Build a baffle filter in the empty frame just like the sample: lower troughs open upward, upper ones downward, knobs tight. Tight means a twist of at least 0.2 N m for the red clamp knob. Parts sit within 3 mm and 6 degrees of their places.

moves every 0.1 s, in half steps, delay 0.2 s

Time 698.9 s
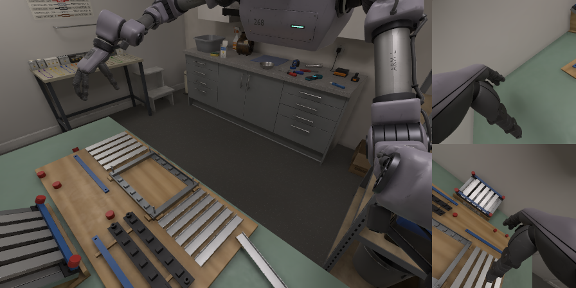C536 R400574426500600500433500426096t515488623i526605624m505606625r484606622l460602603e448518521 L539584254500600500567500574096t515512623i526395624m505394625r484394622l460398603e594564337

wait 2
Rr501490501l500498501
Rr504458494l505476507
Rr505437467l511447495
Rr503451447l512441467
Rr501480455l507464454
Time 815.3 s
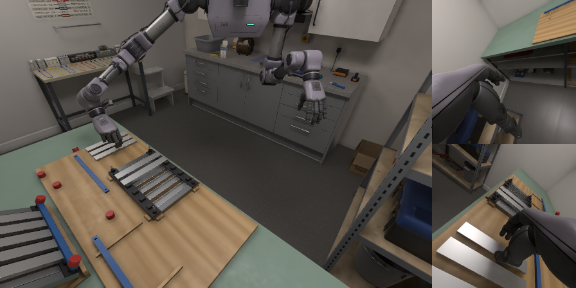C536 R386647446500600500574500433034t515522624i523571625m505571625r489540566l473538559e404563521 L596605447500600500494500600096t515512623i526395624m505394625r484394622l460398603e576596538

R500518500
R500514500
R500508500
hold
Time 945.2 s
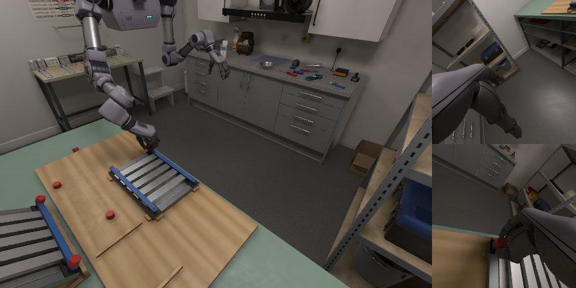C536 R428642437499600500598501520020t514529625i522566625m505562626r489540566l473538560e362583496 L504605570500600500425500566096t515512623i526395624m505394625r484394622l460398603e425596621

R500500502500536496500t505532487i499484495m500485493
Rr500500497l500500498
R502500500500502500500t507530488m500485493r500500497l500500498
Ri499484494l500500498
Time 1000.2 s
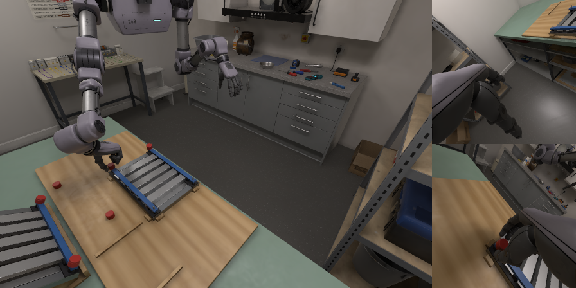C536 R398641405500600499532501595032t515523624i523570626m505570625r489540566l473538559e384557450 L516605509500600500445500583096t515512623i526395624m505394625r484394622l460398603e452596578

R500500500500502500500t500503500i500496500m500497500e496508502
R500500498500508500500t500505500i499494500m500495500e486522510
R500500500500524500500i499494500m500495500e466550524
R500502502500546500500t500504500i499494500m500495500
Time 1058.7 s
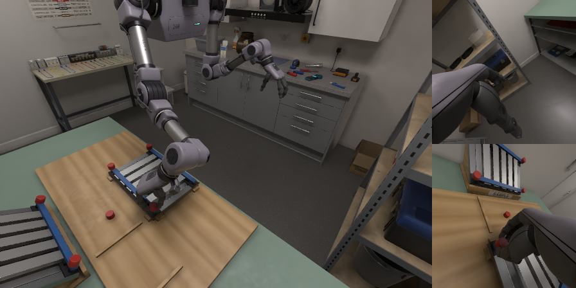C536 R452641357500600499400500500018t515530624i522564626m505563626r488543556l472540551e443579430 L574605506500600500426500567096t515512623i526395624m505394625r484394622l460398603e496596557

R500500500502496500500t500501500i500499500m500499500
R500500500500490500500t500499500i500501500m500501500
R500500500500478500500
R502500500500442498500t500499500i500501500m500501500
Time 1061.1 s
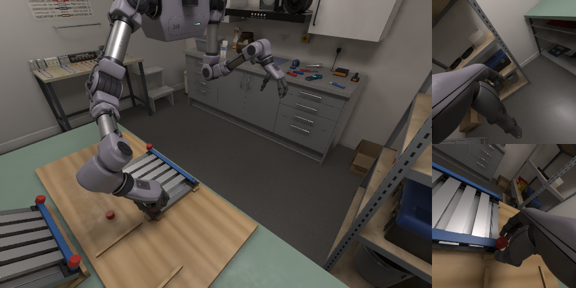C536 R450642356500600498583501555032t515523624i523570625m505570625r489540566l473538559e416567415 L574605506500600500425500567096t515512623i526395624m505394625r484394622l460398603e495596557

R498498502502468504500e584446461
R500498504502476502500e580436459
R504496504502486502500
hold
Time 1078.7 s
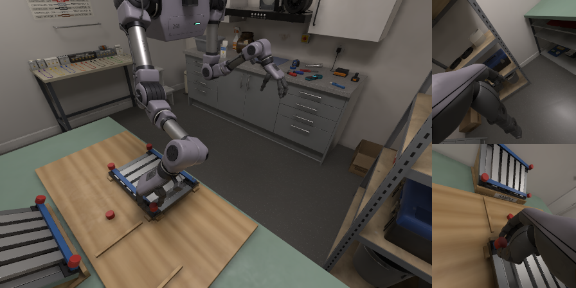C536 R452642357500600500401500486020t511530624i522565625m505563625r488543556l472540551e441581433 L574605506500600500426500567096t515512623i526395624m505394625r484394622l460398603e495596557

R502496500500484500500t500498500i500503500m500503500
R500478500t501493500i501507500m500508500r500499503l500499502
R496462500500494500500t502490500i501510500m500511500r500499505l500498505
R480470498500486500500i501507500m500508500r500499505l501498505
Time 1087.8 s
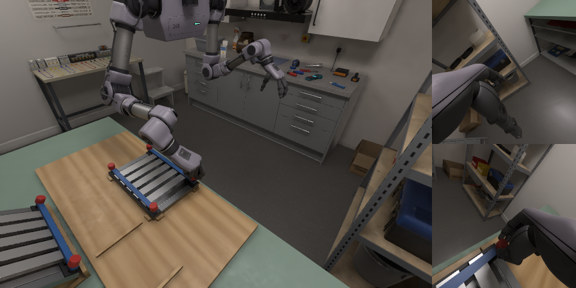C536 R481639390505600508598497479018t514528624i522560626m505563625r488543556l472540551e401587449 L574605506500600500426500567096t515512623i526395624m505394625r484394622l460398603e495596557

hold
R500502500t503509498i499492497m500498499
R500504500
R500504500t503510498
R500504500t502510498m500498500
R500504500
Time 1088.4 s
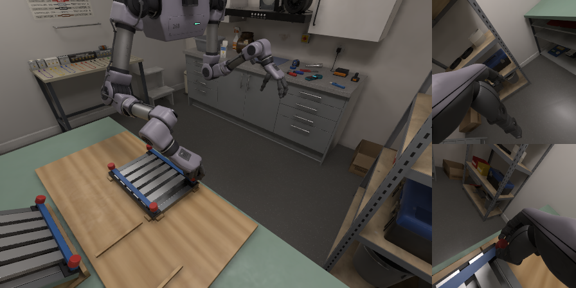C536 R481640390505600508598497479019t515528624i522560625m505563625r488543556l472540551e401587450 L574605506500600500426500567096t515512623i526395624m505394625r484394622l460398603e495596557

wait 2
Rt501506499i500496499m500499500
Rt500501500i500500501m500501500
Rt500499500i500501500
Rm500501500
Rt500499500i500501499m500501500
Rt500499500m500502500
Rt500495500i501505500m500505500
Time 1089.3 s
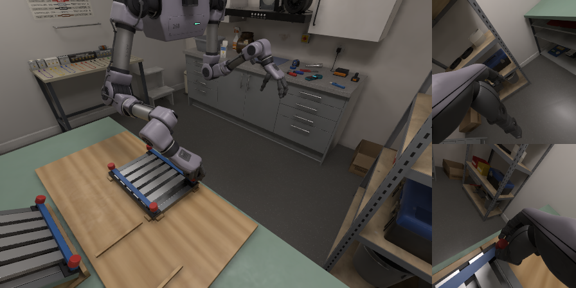C536 R481641390505600508598497479023t515526625i522562625m505564625r488543556l472540551e401588450 L574605506500600500426500567096t515512623i526395624m505394625r484394622l460398603e495596557

Ri501509500m500506500r500498505l500499504
Rt500498500i501507500r500499505l501497505
Rt500501500r500499505l501498506
Rr500499505l500499504
Rr500499505l500500503
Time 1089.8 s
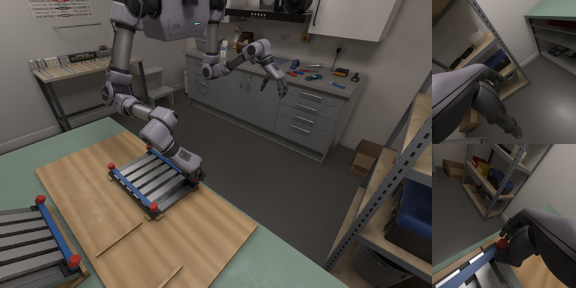C536 R481641390505600508598497479033t515522625i523570625m505570625r488541560l473539554e401588450 L574605506500600500426500567096t515512623i526395624m505394625r484394622l460398603e495596557

R500500502496500502500l500500502
R498500504488498508500
R498502506488498508500
R500502504492500506500
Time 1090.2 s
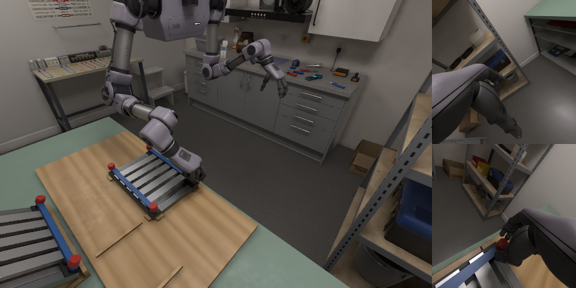C536 R481641390505600507598497479033t515523625i523570625m505571625r489540566l473538559e401588450 L574605506500600500426500567096t515512623i526395624m505394625r484394622l460398603e495596557

hold
hold
hold
R500498498500498500500t500501500
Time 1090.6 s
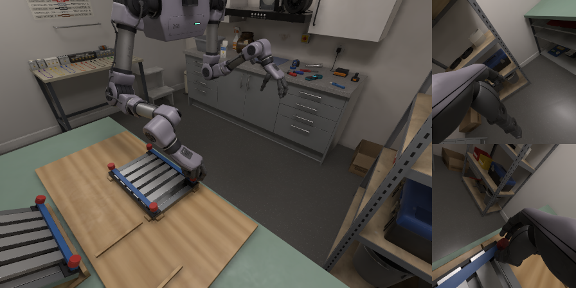C536 R481641391500600500598500479033t515523625i523570625m505571625r489540566l473538559e403589454 L574605506500600500426500567096t515512623i526395624m505394625r484394622l460398603e495596557

R500498498500496500500
R498498498500490500500
R498500500500478500500
R500500500500442500500
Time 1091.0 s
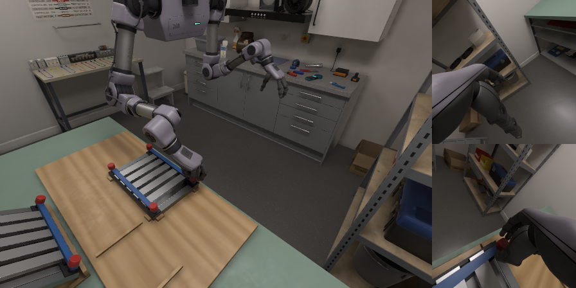C536 R481641391500600500599500483032t515524625i523570625m505571625r489540566l473538559e403589452 L574605506500600500426500567096t515512623i526395624m505394625r484394622l460398603e495596557

R500500498500408500500
R500498494500392500500
R500498498502388500500
R502498500502390500500
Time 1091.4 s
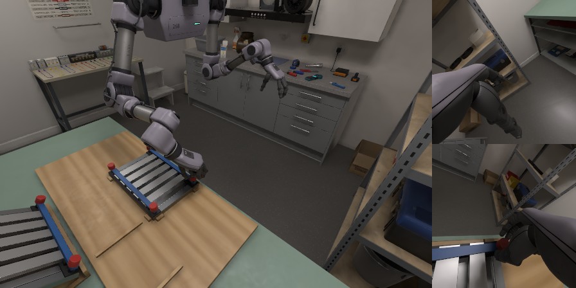C536 R480641390500600499591501542032t515524625i523571625m505571625r489540566l473538559e410586440 L574605506500600500426500567096t515512623i526395624m505394625r484394622l460398603e495596557

R502498500502392500500
R502498500502412502500
R502498500502438502500
R500498500502466502500
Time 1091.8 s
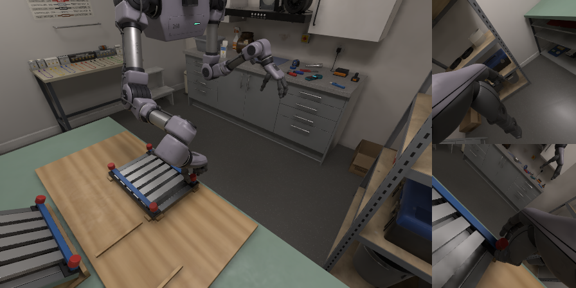C536 R481641390501600500538500593032t515524625i523571625m505571625r489540566l473538559e432582432 L574605506500600500425500567096t515512623i526395624m505394625r484394622l460398603e495596557

R500498500
hold
hold
hold
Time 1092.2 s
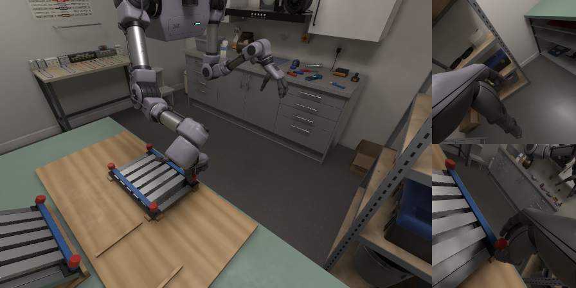C536 R481640390501600501524499597032t515524625i523571625m505571625r489540566l473538559e437581432 L574605506500600500426500567096t515512623i526395624m505394625r484394622l460398603e495596557

hold
R500500500498506500500t500504500i500497500m500496500
R500502500498518500500t500506500i500495500m500495500
R498502500500554500500m500495500
R498502502500592500500t501500500i500495500m500495500
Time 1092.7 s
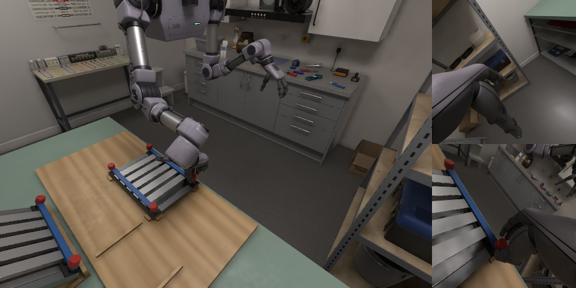C536 R481640390500600500527500596028t515526625i522569625m505568626r489540566l473538559e435582432 L574605506500600500426500567096t515512623i526395624m505394625r484394622l460398603e496596557

R496502504500610500500i500495500m500495500
R500500504502612498500i500495500m500499500
R500498502500612498500t500502499i500499500m500498499
R500500500500612498500t500508498i500498499m500496498r500500499l500500499
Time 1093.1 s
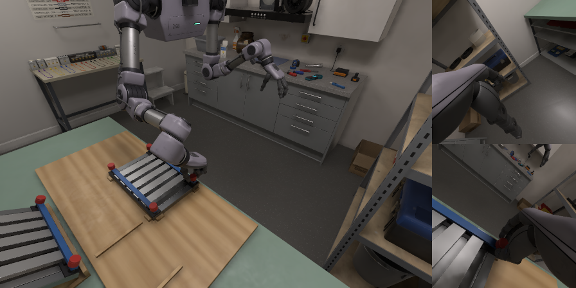C536 R481641390499600500581501559022t515526625i522563625m505564626r489540566l473538559e413585439 L574605506500600500426500567096t515512623i526395624m505394625r484394622l460398603e496596557

R500500500498614498500t501513497i500496498m500493497r500500497l500500497
R500500500498610498500t501514497i500494498m500491497
R500500500498610498500r500500497l500500498
R500500500498610500500m500490496r500500497l500500498
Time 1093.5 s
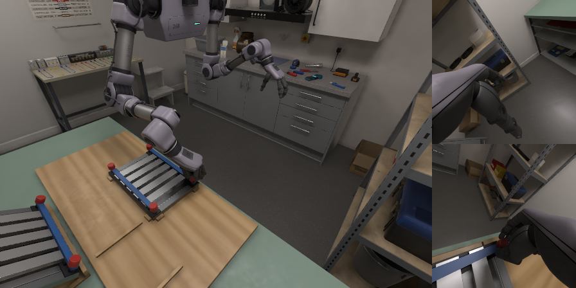C536 R481641391499600501598501478018t515530624i522562625m505565626r489540564l473538557e404590456 L574605506500600500426500567096t515512623i526395624m505394625r484394622l460398603e496596557

R500500500498614502500i499493498l500500498
R500500500498612502500r500500497l500500498
R498500502498612504500
R498500502500612504500r500501497l500501498
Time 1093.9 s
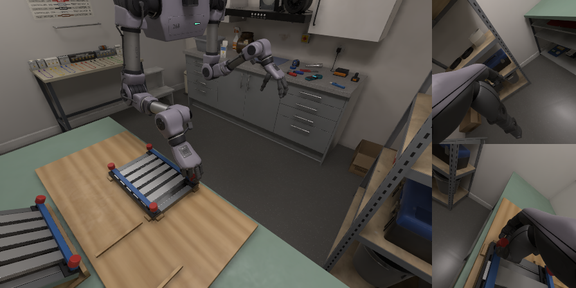C536 R481641390501600502550501413018t515531624i522562625m505565626r489540561l473538555e419595474 L574605506500600500425500567096t515512623i526395624m505394625r484394622l460398603e495596557

R498500502500612504500
R498500502500610504500
R498500502500614504500r500501499l500501498
R498500504500614504500
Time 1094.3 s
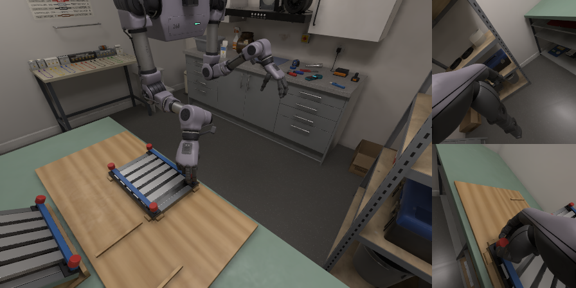C536 R482641390501600501470501405018t516531624i522563625m505565626r488541557l473539553e438595475 L574605506500600500426500567096t515512623i526395624m505394625r484394622l460398603e495596557

R498500504502612502500
R496500504502610502500
R498500506502592504500
R498500506502566504500
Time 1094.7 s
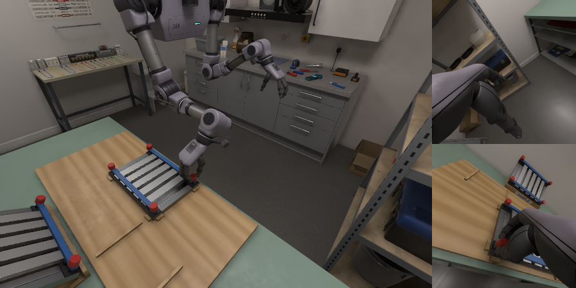C536 R481641389502600500409502459018t516531624i522563625m505565626r488542557l472539551e454589461 L574605506500600500426500567096t515512623i526395624m505394625r484394622l460398603e495596557

R500500506504538502500
R500500506504514500500
hold
hold
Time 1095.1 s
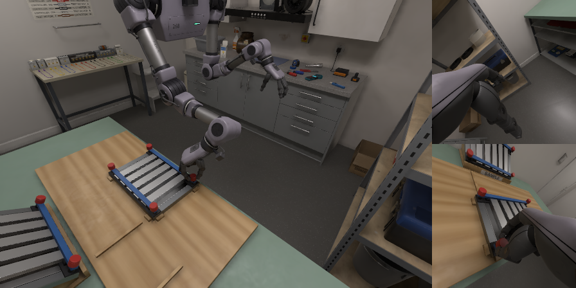C536 R481641389500600499400500498018t516531624i522562625m505564626r488542557l472539551e458586454 L574605506500600500426500567096t515512623i526395624m505394625r484394622l460398603e495596557

R500500502500500500500
hold
hold
hold
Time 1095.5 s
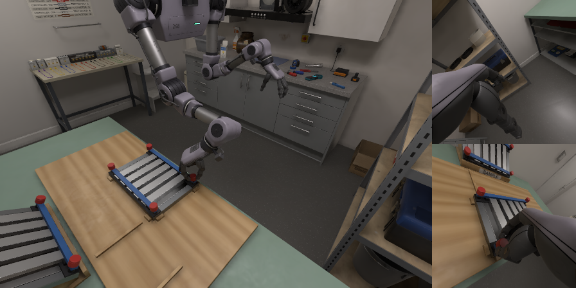C536 R481641389501600499400501500017t516530624i522562625m505564626r488542557l472539551e457585454 L574605506500600500426500567096t515512623i526395624m505394625r484394622l460398603e495596557

R500500500500500500500
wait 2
Rt499512496i500495498r500501499l500501500
hold
R502500504t500506498i500498499m500496498
R502500508502496502500t501500500i500500501m500500501r500499501l500499500
R502500508502492502500m500501500
R500500506502486500500t500499500i500500499
R500502506502458500500t499499500i500500499m500501499
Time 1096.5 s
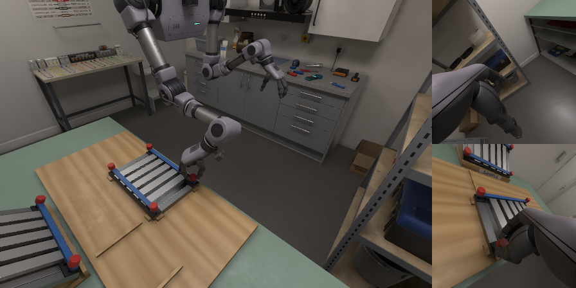C536 R481640389500600500400500498020t517529624i522563626m505565626r488542556l472540551e458586454 L574605506500600500426500567096t515512623i526395624m505394625r484394622l460398603e495596557

R502502506500420500500t499498500i500501499
R502502506500394500500t499495500i500505500m500505500r500500501l500500501
R500502504500388500500i500505500r500499505l500499504
R500500502498388498500i500504500m500503500r500499505l500499506
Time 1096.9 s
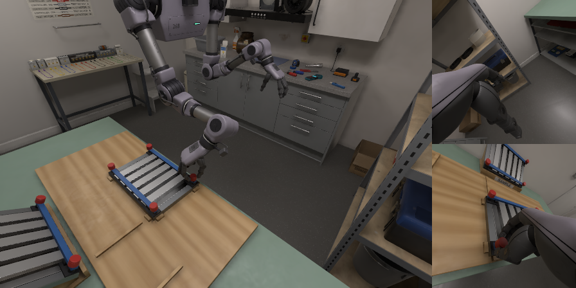C536 R481641390500600501410501457024t516527624i522567625m505567626r488542557l472539551e451591466 L574605506500600500426500567096t515512623i526395624m505394625r484394622l460398603e496596557

R500500502498388498500i500502500r500499506l500498505
R498500502498386500500i500499500r500499504l500499504
R498498500498388498500i500499500r500499503
R498498500498386498500l500500502
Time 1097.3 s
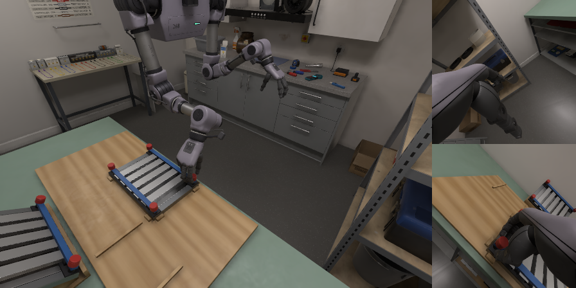C536 R481641390500600501462501408032t516523624i523571625m505570626r489541562l473538557e438595476 L574605506500600500426500567096t515512623i526395624m505394625r484394622l460398603e496596557

R496498500498386498500r500500501
R498498500500388498500
R498498498500388498500
R498498498500388496500
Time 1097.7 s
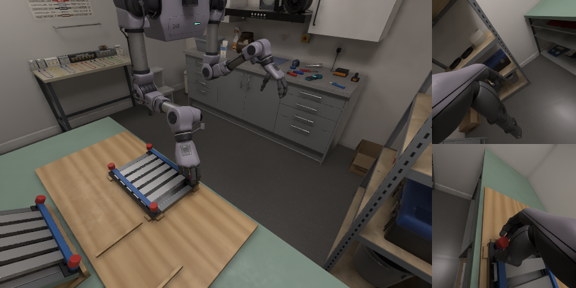C536 R481641391499600500552501415032t515523624i523570625m505570626r489540565l473537559e414595471 L574605506500600500426500567096t515512623i526395624m505394625r484394622l460398603e496596557

R498498500502388496500
R498498498502386498500
R500496496502388498500
R500496498502386498500
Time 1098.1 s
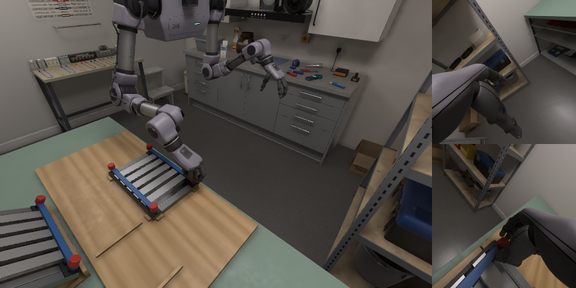C536 R481641391499600500596501472032t516523624i523570625m505570626r489540566l473537559e404590456 L574605506500600500426500567096t515512623i526395624m505394625r484394622l460398603e496596557

R500498498502390498500
R500498498502388500500
R502498498502388500500
R504498500502402500500
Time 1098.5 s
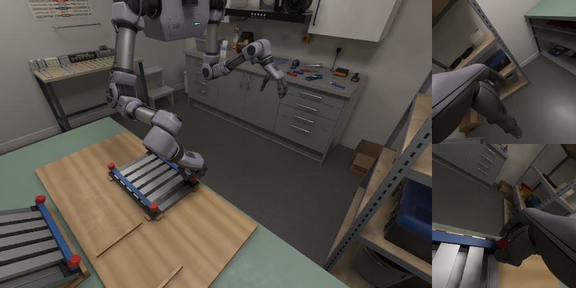C536 R480641390500600499585500552032t515523624i523570625m505570626r489540566l473537559e413585439 L574605506500600500426500567096t515512623i526395624m505394625r484394622l460398603e495596557

R502496500502426500500
R500498500502456502500
R500500500500482502500
hold
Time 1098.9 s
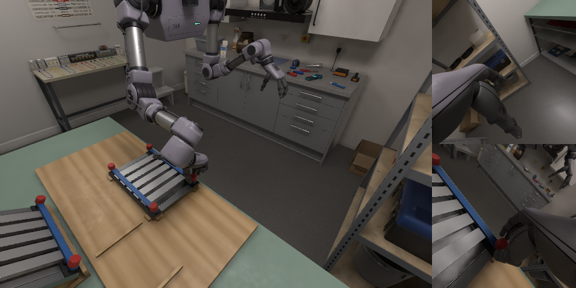C536 R481641390501600500528499596032t515523624i523570625m505570626r489540566l473537559e436581432 L574605506500600500426500567096t515512623i526395624m505394625r484394622l460398603e495596557

hold
hold
Rm500499500
R500500500500506500500t500504500i500497500m500496500
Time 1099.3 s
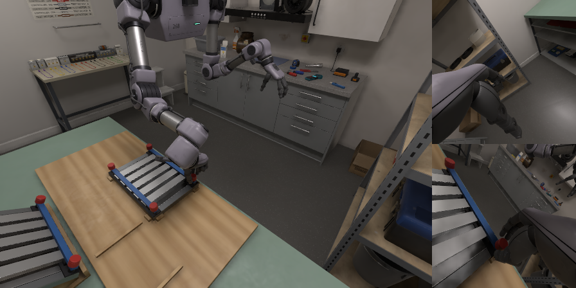C536 R481641390501600500524500597032t515523624i523570625m505570626r489540566l473537559e437581432 L574605506500600500426500567096t515512623i526395624m505394625r484394622l460398603e495596557

R500500500500518500500t500505500i500495500m500494500
R498500500500554502500m500494500
R498500500500592500500t499504500i500495500m500494500
R496500502500608498500t500499500i500495500m500494500
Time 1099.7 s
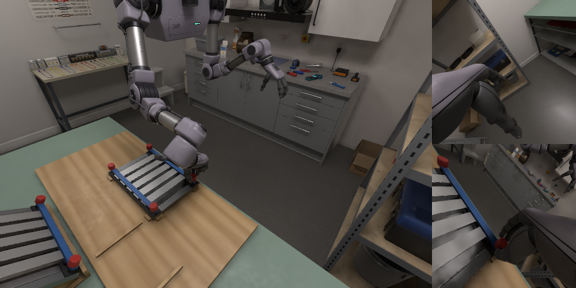C536 R481641390500600500543500590023t515527624i522566625m505565626r489540566l473537559e431583433 L574605506500600500426500567096t515512623i526395624m505394625r484394622l460398603e496596557

R498500504500612498500t500501500i500499500m500498499
R500500502500610498500t501506498i500499499m500496497l500500499
R500500500500612498500t501512497i500497498m500493496r500500497l500500498
R500500500500612498500t501514496i500494498m500491496l500500497
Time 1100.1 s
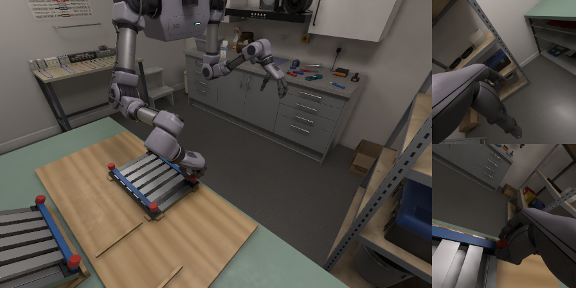C536 R481641391499600500595501531021t515528624i522563625m505564626r489540566l473537559e408586442 L574605506500600500426500567096t515512623i526395624m505394625r484394622l460398603e496596557

R500500500498612498500r500500497
R500498500498612500500t501511497r500500497l500500498
R500498500498612500500m500490496l500500498
R500500500498610502500r500500497l500500498
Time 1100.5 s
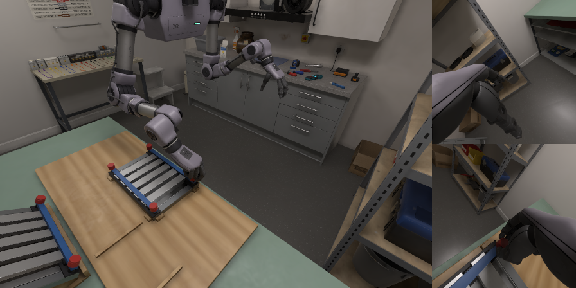C536 R481641391500600502591501459018t515531624i522563625m505565626r489540562l473537556e404590456 L574605506500600500426500567096t515512623i526395624m505394625r484394622l460398603e496596557

R500500500498614502500r500501497l500500498
R500500500498614504500
R498500502498612504500r500501498l500501498
R498500502498612504500
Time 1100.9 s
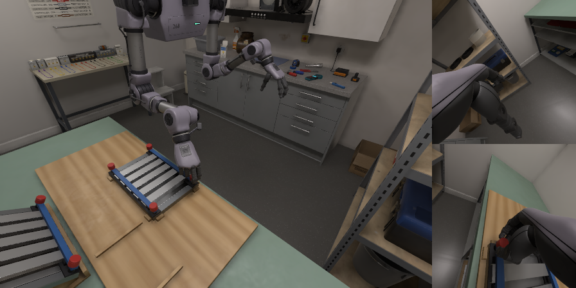C536 R481641390501600502531501405018t516531624i522563625m505565626r488541558l473537554e418595474 L574605506500600500426500567096t515512623i526395624m505394625r484394622l460398603e495596557

R498500502500612502500
R498500502500612502500t499510497r500501499l500501499
R498500504502612504500
R498500504502612504500
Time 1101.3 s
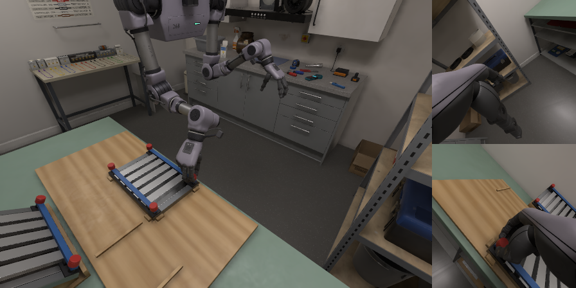C536 R482641389502600500441501419018t516531624i522563625m505564626r488542557l473538552e443594473 L574605506500600500426500567096t515512623i526395624m505394625r484394622l460398603e495596557

R498500504502610502500
R498498506502590502500r500501499l500501499
R498498506504568502500
R500500506504538502500
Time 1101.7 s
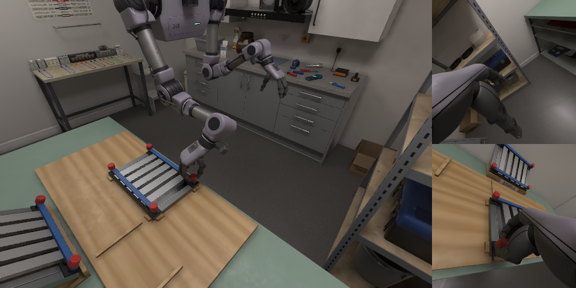C536 R481641389501600499403501476018t516531624i522563625m505564626r488542556l472539552e453589461 L574605506500600500426500567096t515512623i526395624m505394625r484394622l460398603e495596557

hold
hold
hold
R500500502500500500500
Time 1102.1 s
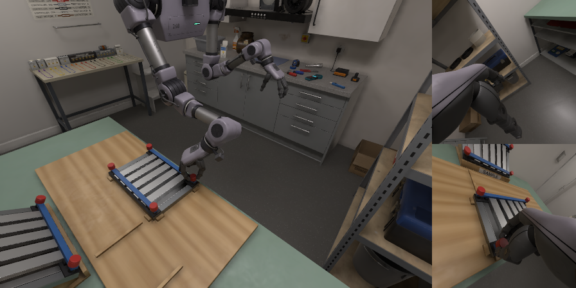C536 R481641389500600500400500500018t516530624i522563625m505564625r488543555l472540551e458585454 L574605506500600500426500567096t515512623i526395624m505394625r484394622l460398603e495596557

hold
hold
hold
R500500502500500500500
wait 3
Rt498511497m500491497
R502500504502498500500t499505499i500498500m500496499
R502500506502494500500t501500500i500501500m500501500
R502500508502488502500t500499500
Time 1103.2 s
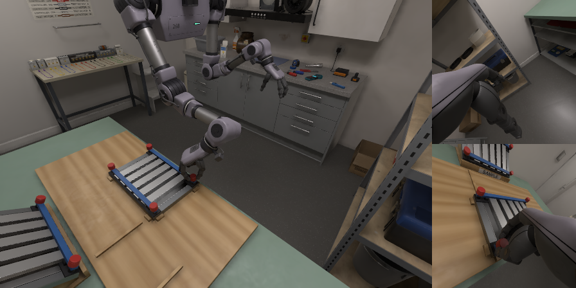C536 R481641389501600499400501500018t515530624i522562625m505564626r488543555l472540551e457585454 L574605506500600500426500567096t515512623i526395624m505394625r484394622l460398603e495596557

R502500506502478502500
R502502504502444500500t499499500i500500499m500501500
R500502504500408498500t500499500i500501500m500502500
R500500506500390498500t500496500i500503500m500504500
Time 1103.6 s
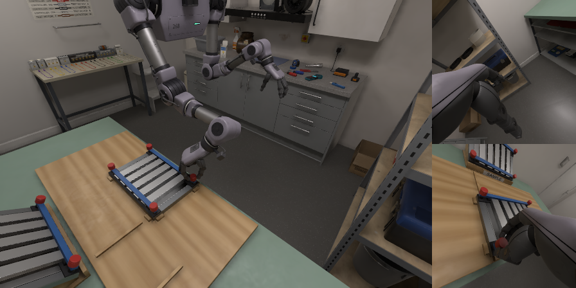C536 R481641389500600500401500486022t516528624i522565625m505565626r488543555l472540551e455588458 L574605506500600500426500567096t515512623i526395624m505394625r484394622l460398603e495596557

R500500504498386500500t500497500
R502500500498386500500
R500500502498388500500r500500501
R498498502498386498500
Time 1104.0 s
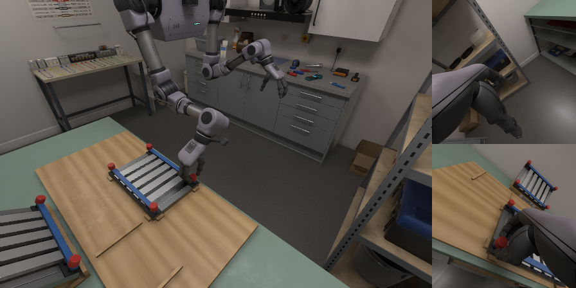C536 R481641390500600501433501425028t516525624i522568625m505569626r488543555l472540551e445593471 L574605506500600500426500567096t515512623i526395624m505394625r484394622l460398603e496596557

R498498500498386498500m500501500r500499502l500499502
R498498500498386498500
R498498500498386498500r500499502l500499502
R498498500500388498500t500499500i500501500r500498504l500499504
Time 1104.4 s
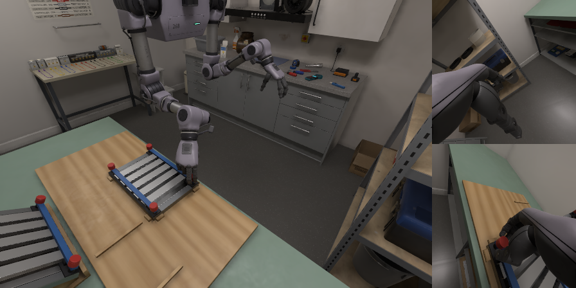C536 R481641390499600501521501402029t516525624i522568625m505570626r488543557l472539552e422596476 L574605506500600500426500567096t515512623i526395624m505394625r484394622l460398603e496596557

R498498498500390498500r500499505l500499505
R500496498500386498500r500499505l500499504
R500496498502388498500i500501500r500499504l500500503
R498498498502386498500r500499503l500500502
